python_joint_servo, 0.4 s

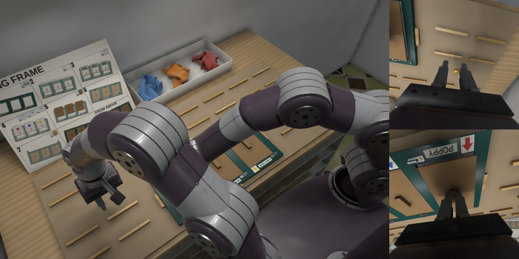R joints -52 21 37 84 -28 27 75, 379 139 53, 30 4 -95, -1 100 4, 13. L joints 23 23 12 104 0 42 -22, 412 342 111, -1 -1 -100, -2 100 -1, 30. Torso joints 655. Base. Camera -20 348 849, 53 -35 -78, -57 -82 -2
right.servo_j([-0.902, 0.367, 0.653, 1.466, -0.480, 0.472, 1.309])
right.gripper.move(0.013)
left.servo_j([0.409, 0.394, 0.209, 1.815, 0.002, 0.732, -0.390])
left.gripper.move(0.030)
torso.move(0.655)
base.move(0.000, 0.000, 0.000)

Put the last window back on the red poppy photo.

right.servo_j([-0.899, 0.360, 0.666, 1.481, -0.482, 0.448, 1.308])
right.gripper.move(0.000)
